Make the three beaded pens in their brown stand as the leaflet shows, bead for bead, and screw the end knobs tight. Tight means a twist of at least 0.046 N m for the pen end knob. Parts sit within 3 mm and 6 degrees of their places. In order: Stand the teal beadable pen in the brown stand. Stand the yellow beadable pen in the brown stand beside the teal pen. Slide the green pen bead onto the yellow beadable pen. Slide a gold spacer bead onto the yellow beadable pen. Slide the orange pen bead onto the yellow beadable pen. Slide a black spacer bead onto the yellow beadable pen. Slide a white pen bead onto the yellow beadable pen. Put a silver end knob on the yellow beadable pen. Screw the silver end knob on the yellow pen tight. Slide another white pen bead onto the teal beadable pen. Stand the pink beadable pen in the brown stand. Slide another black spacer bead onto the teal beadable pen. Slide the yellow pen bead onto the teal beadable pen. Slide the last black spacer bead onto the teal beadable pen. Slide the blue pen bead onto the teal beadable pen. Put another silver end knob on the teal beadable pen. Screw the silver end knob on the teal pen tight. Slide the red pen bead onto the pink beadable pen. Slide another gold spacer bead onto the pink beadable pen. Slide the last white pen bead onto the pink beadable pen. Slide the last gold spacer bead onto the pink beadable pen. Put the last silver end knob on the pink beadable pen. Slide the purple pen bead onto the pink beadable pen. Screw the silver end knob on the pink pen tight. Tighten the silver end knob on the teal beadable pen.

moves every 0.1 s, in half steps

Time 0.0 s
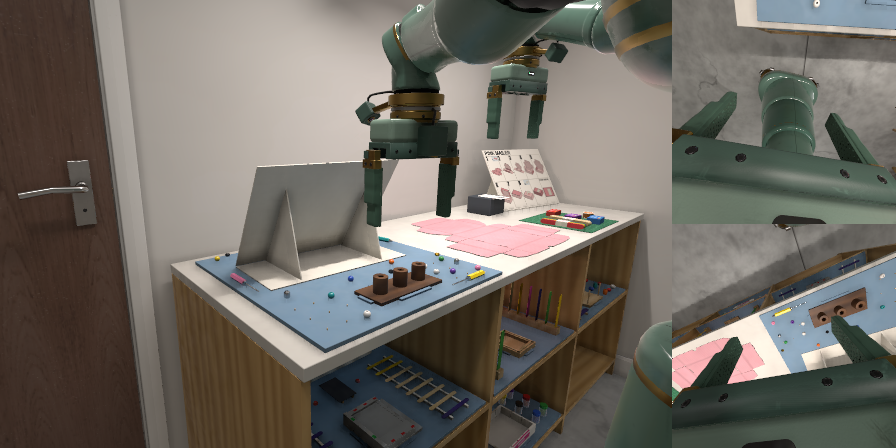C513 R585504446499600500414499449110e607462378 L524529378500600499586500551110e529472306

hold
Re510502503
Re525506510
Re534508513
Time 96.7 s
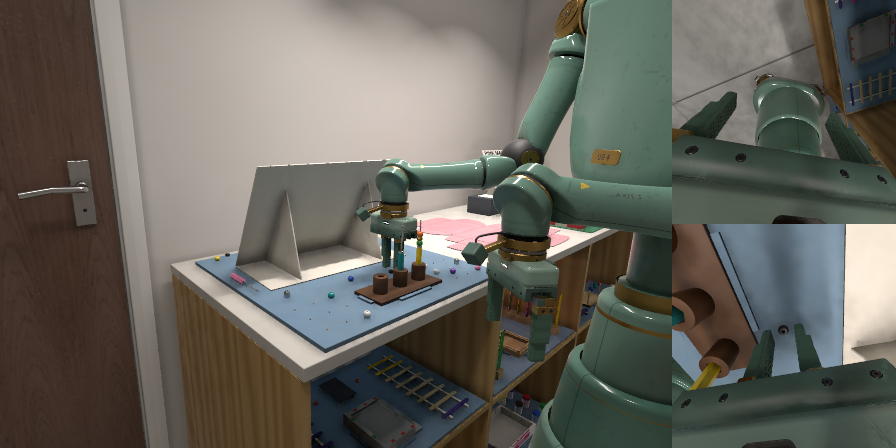C513 R533582476500600501437499578026e605514474 L567577384501600500489501599110e635519359

R500504500
hold
hold
hold
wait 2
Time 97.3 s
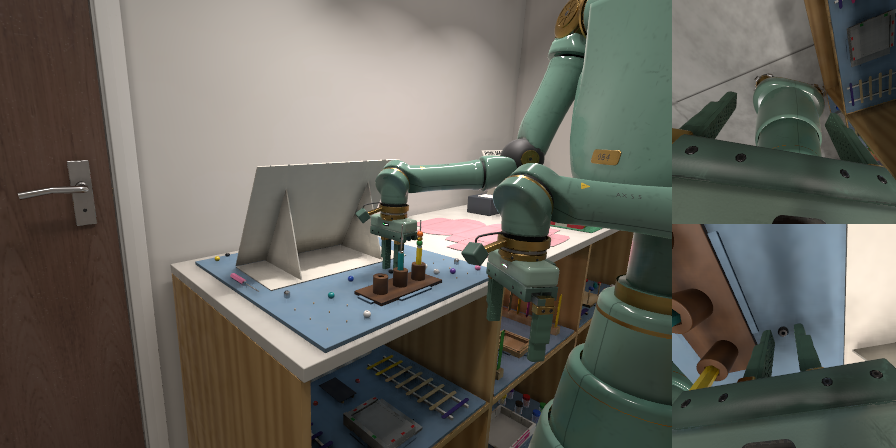C513 R533583476500600501437499578026e605514473 L567577384501600500489501599110e635519359

R500502500500500500496
R500506500
R499506498
R499504498
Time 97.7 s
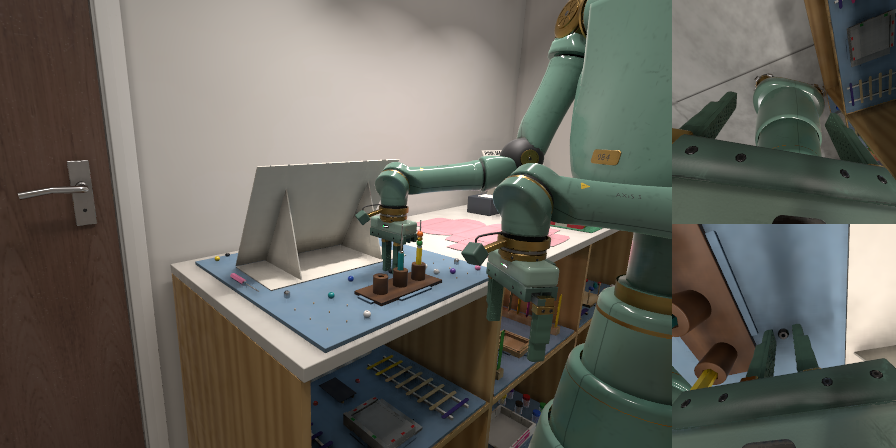C513 R533584476500600501437499578022e605514473 L567577384501600500489501599110e635519359

hold
hold
R500500500500500500497
hold
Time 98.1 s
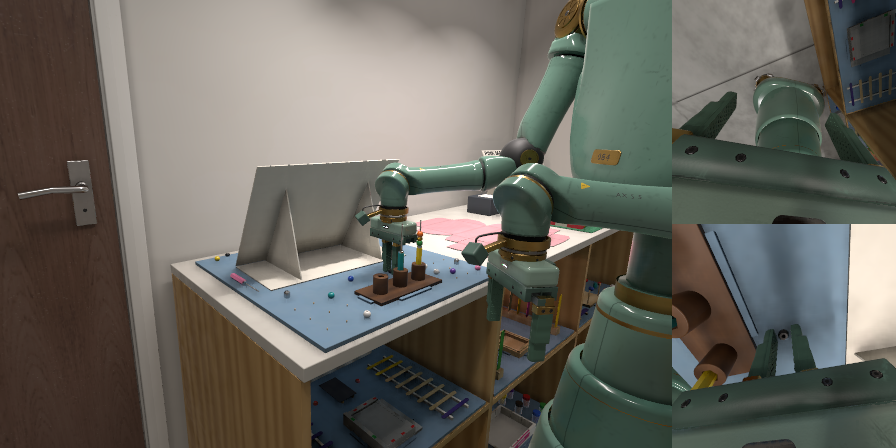C513 R533584476500600501437499578019e604514473 L567577384501600500489501599110e635519359

R500498500500500500497
hold
R502500499500500500497
hold
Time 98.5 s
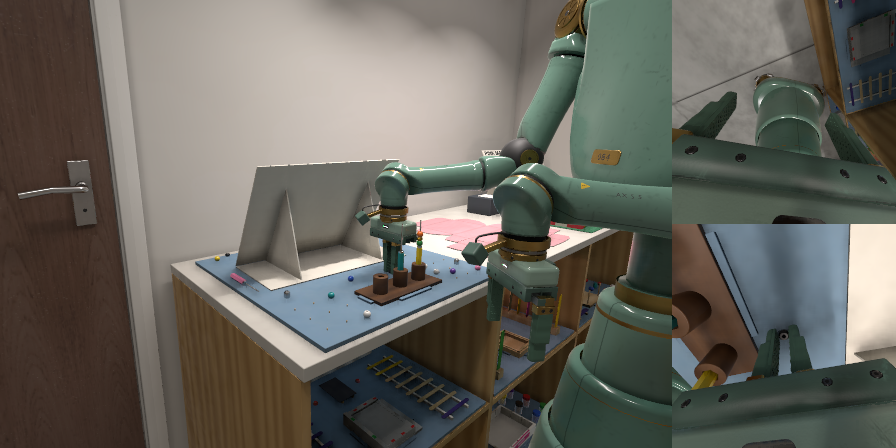C513 R533584476500600501437499578013e604514473 L567577384501600500489501599110e635519359

R502500499500500500497
hold
R500500500500500500497
R500500500500500500497
R500500500500500500497
R500500500500500500497
R500500500500500500497
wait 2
R500498500
R500492500
R500478500e504502511
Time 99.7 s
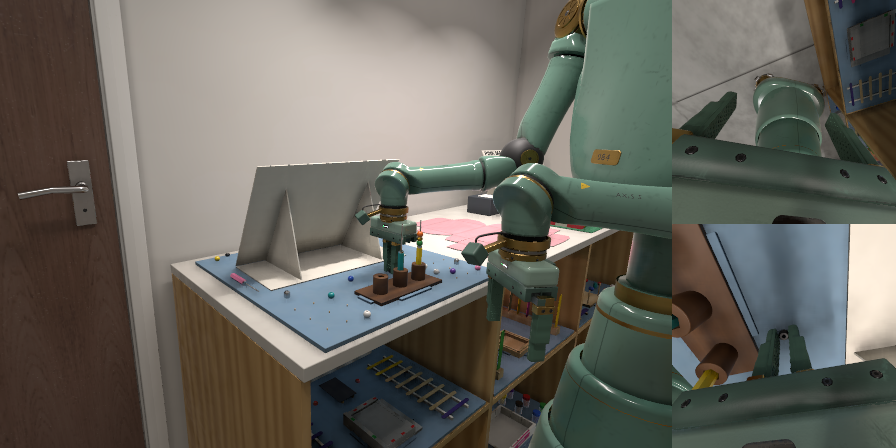C513 R533583476500600501437499578013e605514473 L567577384501600500489501599110e635519359

R500464500500502500500
R502446499500504500500
R505428496500508500500
R509416490502514499500
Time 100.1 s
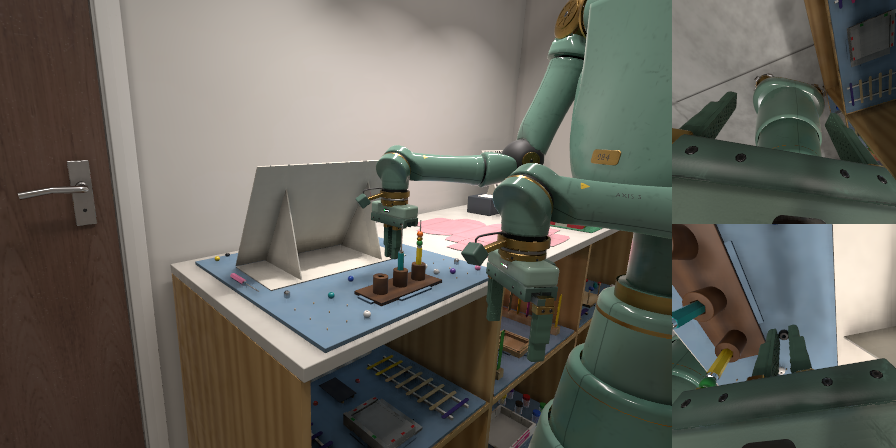C513 R533572476499600501440499580013e606515476 L567577384501600500489501599110e635519359

R516410484501518497500
R517408477499522498500
R520412474499526498497e492496537
R526424472499526498500
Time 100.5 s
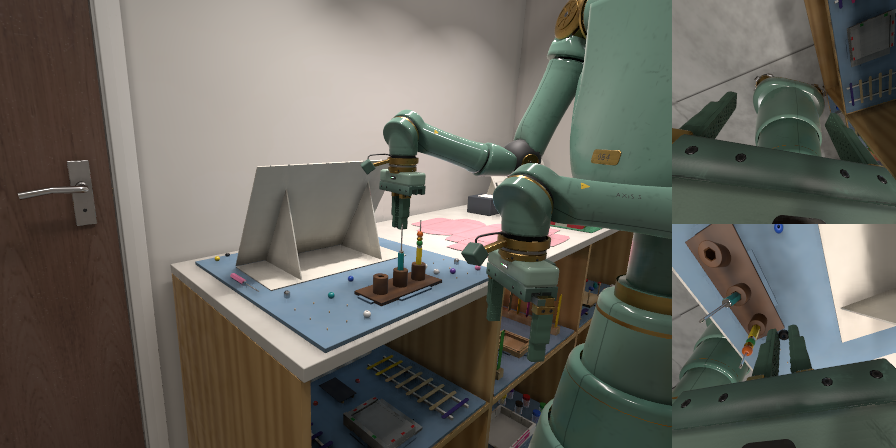C513 R537553471499600502453498588013e607515482 L567577383501600500489501599110e635519359

R530440470499522498500
R530462470499514498500
R528482471499508498500
R525494476
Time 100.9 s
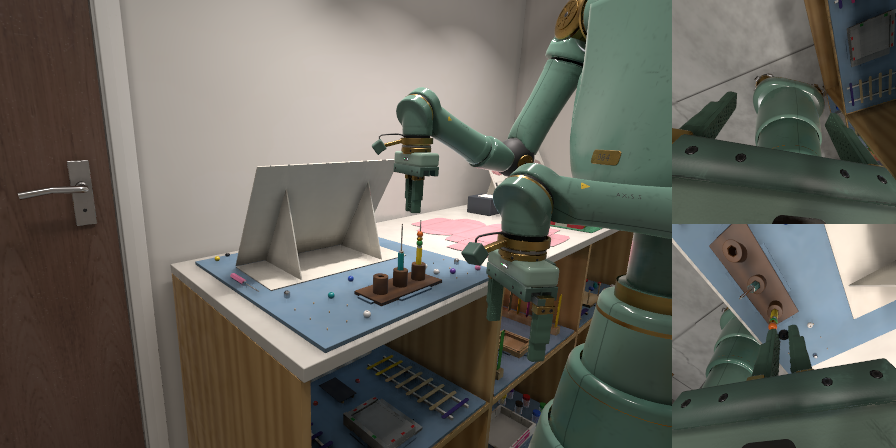C513 R543544465500600501464499593013e607514487 L567577384501600500489500599110e635519359

R521498480
R512500487
R508500493
hold
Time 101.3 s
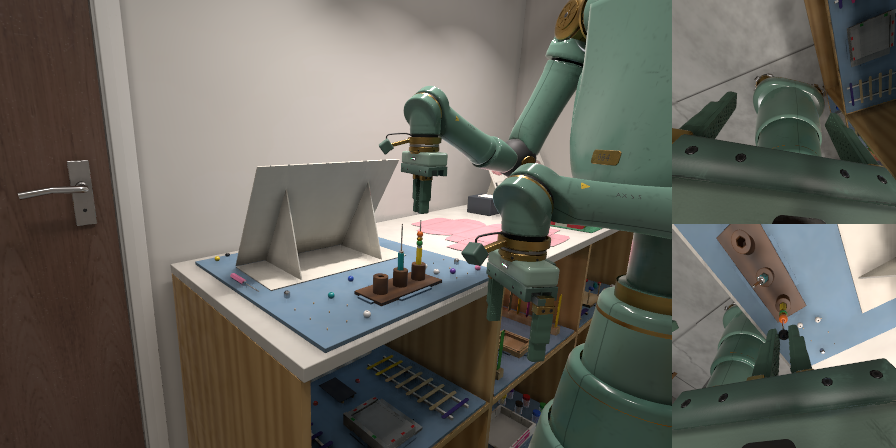C513 R546544462500600501464499593013e608515488 L567577384501600500489501599110e635519359

hold
R500500500
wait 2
R500500500
R502504499
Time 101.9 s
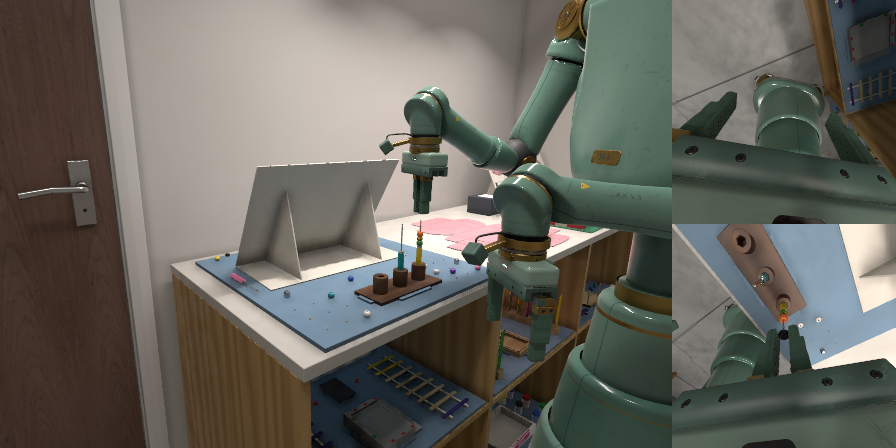C513 R546544462500600501464499593013e608515488 L567577384501600500489501599110e635519359

R502506499
R502504499
R503504501
R501506502
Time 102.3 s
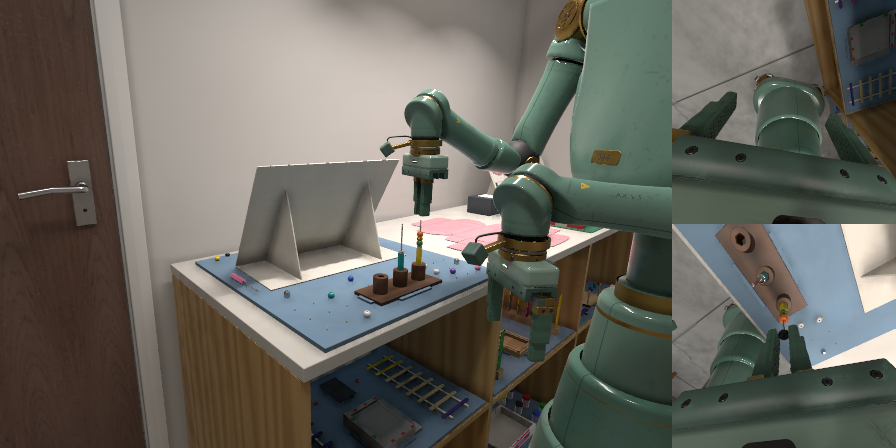C513 R547545462500600501464499593013e609515486 L567577384501600500489501599110e635519359

R500506500
R502506499
R502506499
hold
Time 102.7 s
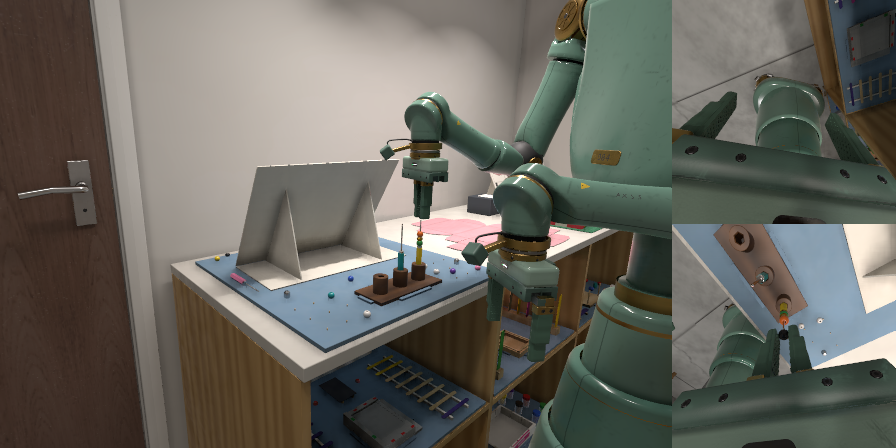C513 R547547462500600501464499593013e610516485 L567577384501600500489501599110e635519359

R500504500
R500506500
R502506499
R502506499
